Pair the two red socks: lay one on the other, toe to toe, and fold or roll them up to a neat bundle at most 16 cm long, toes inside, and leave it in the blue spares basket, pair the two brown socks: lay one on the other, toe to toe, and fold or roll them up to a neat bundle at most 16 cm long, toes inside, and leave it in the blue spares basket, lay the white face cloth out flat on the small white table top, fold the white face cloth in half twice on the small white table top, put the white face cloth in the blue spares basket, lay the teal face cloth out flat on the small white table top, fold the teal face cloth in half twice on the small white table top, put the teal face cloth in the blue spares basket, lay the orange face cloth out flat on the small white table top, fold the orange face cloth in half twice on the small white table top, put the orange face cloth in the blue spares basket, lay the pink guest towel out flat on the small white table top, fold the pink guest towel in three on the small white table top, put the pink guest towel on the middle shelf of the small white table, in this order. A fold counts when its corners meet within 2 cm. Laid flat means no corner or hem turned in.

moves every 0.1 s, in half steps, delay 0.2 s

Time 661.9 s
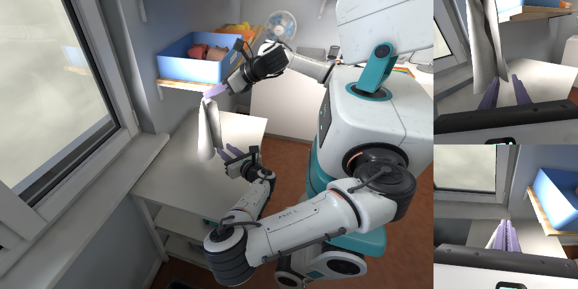C541 R489590423430560539545496589003e552574469 L503648417452528583587499550037e504605296

hold
hold
hold
hold
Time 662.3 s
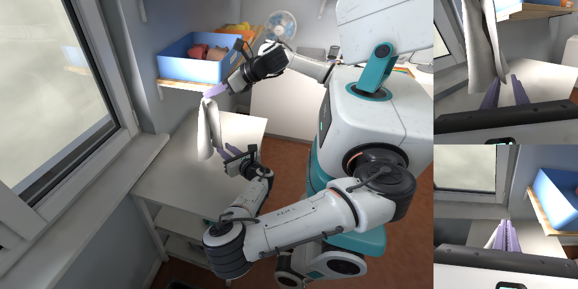C541 R489590423430560538545496589003e552574470 L503649419452528583587499550030e504606298

hold
hold
hold
L500500502500500500477
hold
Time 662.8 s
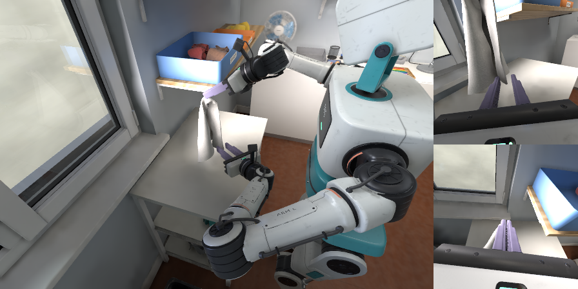C541 R489590423430560538545496589003e552574470 L503649419452528583587499550030e504606298

hold
hold
hold
hold
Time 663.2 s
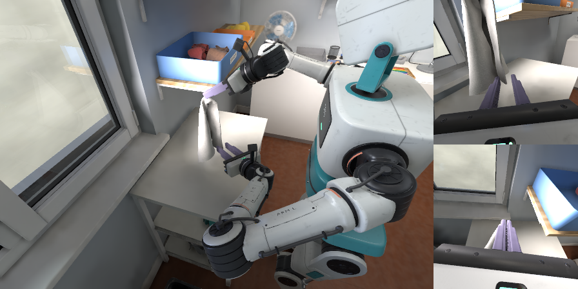C541 R489590423430560538545496589003e552574470 L503649419452528583587499550030e504606298

L500500500500500500495
hold
hold
hold
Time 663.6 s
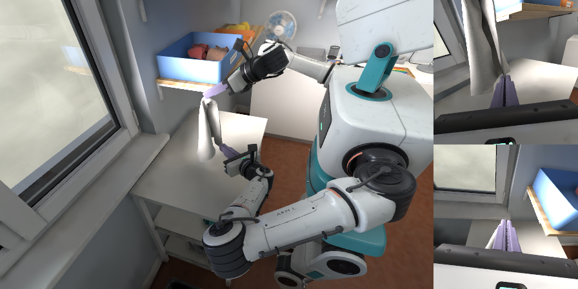C541 R489590423430560538545496589003e552574470 L503649419452528583587499550003e504606298

hold
hold
hold
hold
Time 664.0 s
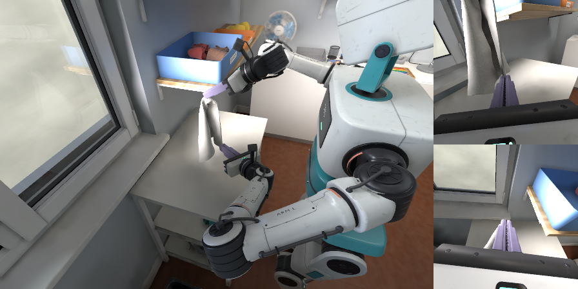C541 R489590423430560538545496589003e552574470 L503649419452528583587499550003e504606298

hold
hold
hold
hold
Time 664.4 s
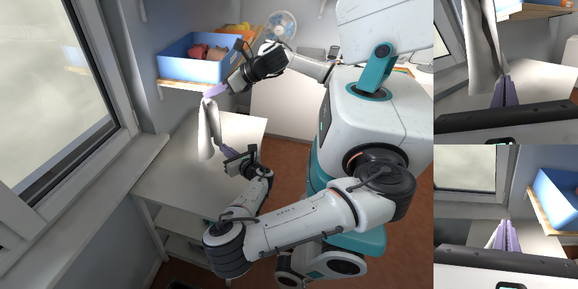C541 R489590423430560538545496589003e552574470 L503649419452528583587499550003e504606298

hold
hold
hold
hold
hold
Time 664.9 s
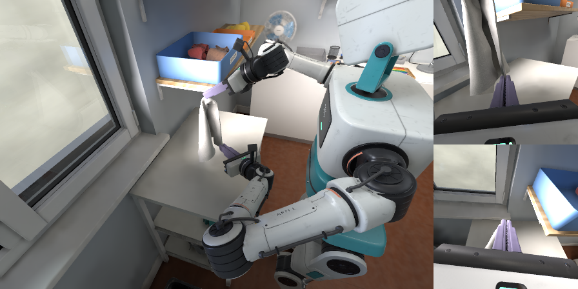C541 R489590423430560538545496589003e552574470 L503649419452528583587499550003e504606298

hold
R500500502e504492504 L497496490500508500500
R500502504500498500500e509488511 L492492479500518500500
R500504504500496500500e512490517 L487488470502526500500
R499508506500494500500e514492520 L482484464502530500500
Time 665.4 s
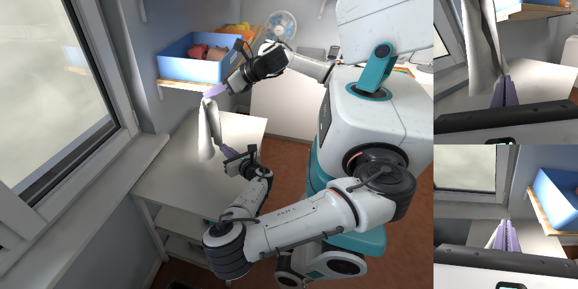C541 R489590423430560538545496589003e552573470 L503649418454528584588499548003e504605296

R499510510500494500500e518492524 L478478457500532500500
R499512512500492500500e519498526 L476474457500532500500
R499510512500494500500e518500524 L478478465500526500500
R499508508500494500500e512500515 L480488476498516500500
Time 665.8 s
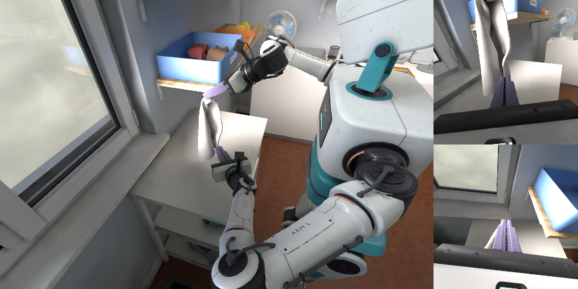C541 R489592425428560536541496591003e556571474 L499645410473527592596499529003e510599278

R497506506e509502513 L484490480498510500500
R497508508500496500500e511500513 L486488480498510500500
R499508506500496500500 L486486482500510500500e529546489
R499506508500496500500 L484482482500510500500e519528494
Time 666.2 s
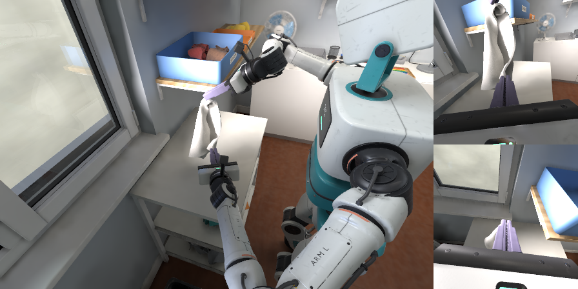C541 R488594427427560532537496593003e559571478 L494641404486528595599499515003e519608268

R495510512498494498500 L475470471492514501500
R492518515498490498500 L462454458484518500500
R492524519498488498500 L454448457476518499500
R494528521500488498500 L456450463472516501500
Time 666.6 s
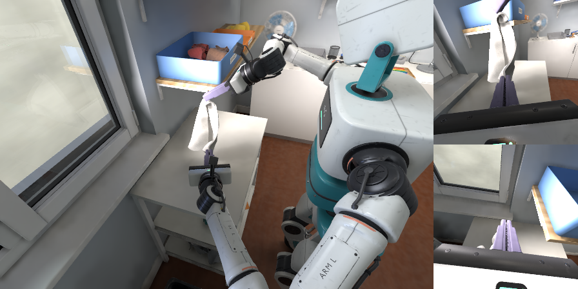C541 R488596429426561529534496594003e561572481 L490637399494531595600499506003e523612266

R492528521500488498500 L457452471468512501500
R490530519498486496500 L458452475468506501500
R486530517498486496500 L458456481468498503500
R485528512500488498500 L455464489468492503500
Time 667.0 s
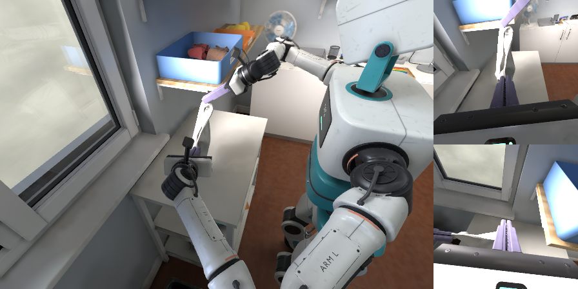C541 R486601433425562523525496597002e567577488 L480626390505550587600499495003e517602269

R483526510500490500500 L454470497470486501500
R483524510500490500500 L458476501474480499500
R487518507500492498500 L468482503480482500500
R489512505500496498500 L478486502486486500500
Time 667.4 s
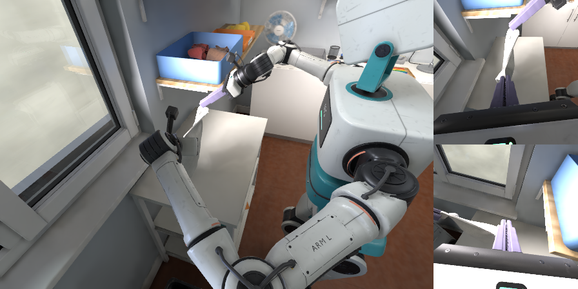C541 R482608437424564515515496599003e573583493 L469617388499571571600499502003e508589279

R494506501500498500500 L488494499494490501500
hold
hold
R502500502 L500498498500500500500
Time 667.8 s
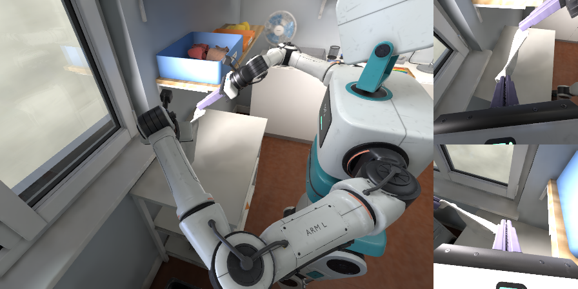C541 R480610437424564512512496599003e573584493 L465615389493577564599500511003e507586282

hold
hold
hold
hold
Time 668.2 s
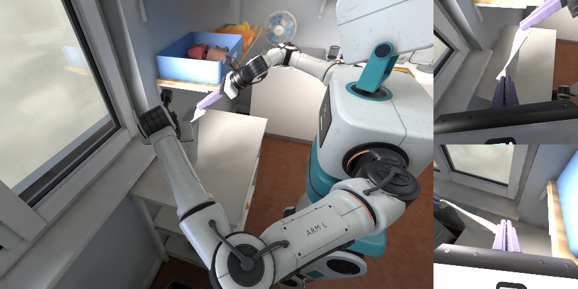C541 R480610437424564512512496599003e573584493 L465615389493577564599500511003e507586282

hold
hold
hold
hold
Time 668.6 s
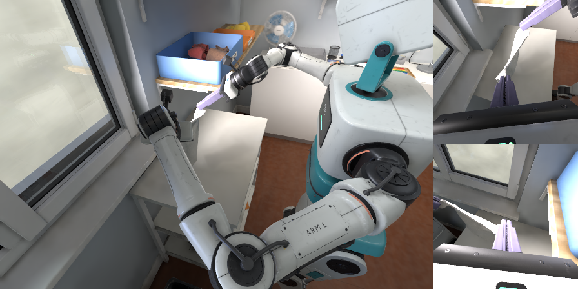C541 R480610437424564512512496599003e573584493 L465615389493577564599500511003e507586282

hold
hold
hold
hold
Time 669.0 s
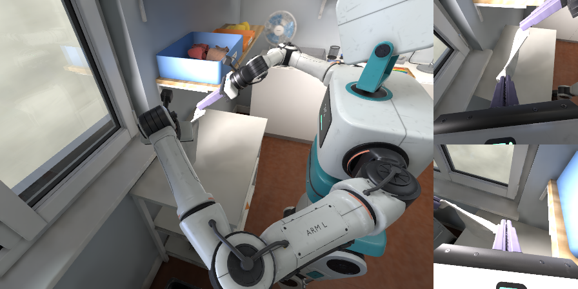C541 R480610437424564512512496599003e573584493 L465615389493577564599500511003e507586282

hold
hold
hold
hold
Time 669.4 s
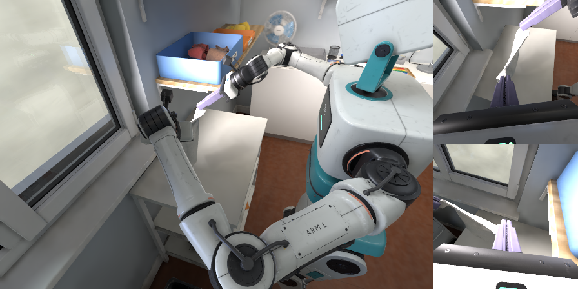C541 R480610437424564512512496599003e573584493 L465615389493577564599500511003e507586282

hold
hold
hold
hold
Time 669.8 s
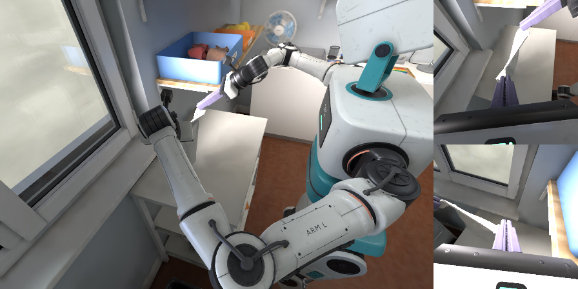C541 R480610437424564512512496599003e573584493 L465615389493577564599500511003e507586282

hold
hold
hold
hold
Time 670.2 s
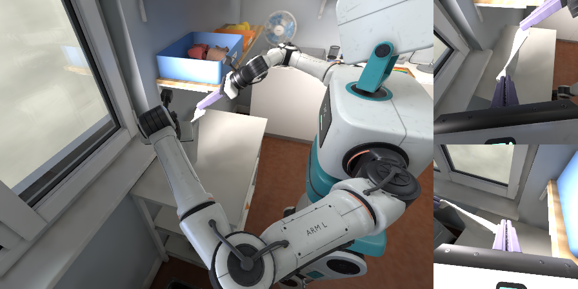C541 R480610437424564512512496599003e573584493 L465615389493577564599500511003e507586282

hold
hold
hold
hold
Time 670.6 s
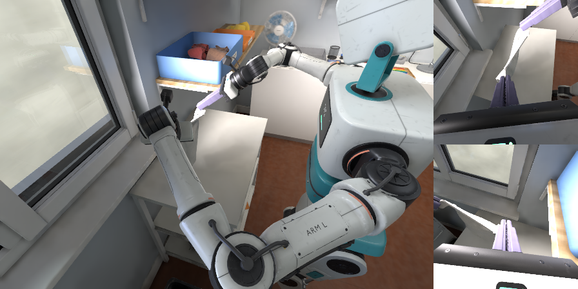C541 R480610437424564512512496599003e573584493 L465615389493577564599500511003e507586282

R510502497500492496500 L510500497500504500500
R521502490501482494500 L523500492500506500500
R532502487501474492500e536490522 L537498490502508500500
R540504484501470492500 L545498489502510500500
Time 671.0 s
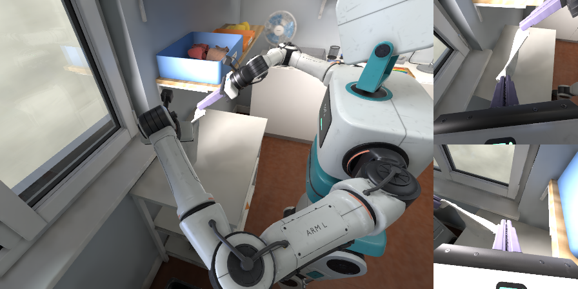C541 R481611437424564510509496599003e574584494 L466615388494577564600500510003e507586282

R544504483501468492500 L547500489500512500500
R546506483501466492500 L549502489500512500500
R548506481503464494500 L550502487500512498500
R550504479502464496500 L550500485500512498500e515498475
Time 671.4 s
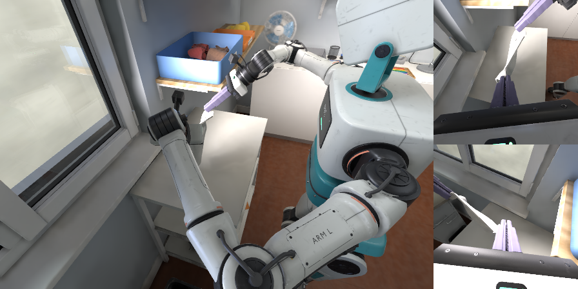C541 R488611433427568494488496599003e583583499 L475615386497577564600501503003e509587278

R552504479500466496500 L552500483500512500500e517498474
R552506479500466496500 L554502482500512500500e517500472
R553504477502466496500 L556504484500512498500
R555502478502466498500 L554502486500512498500
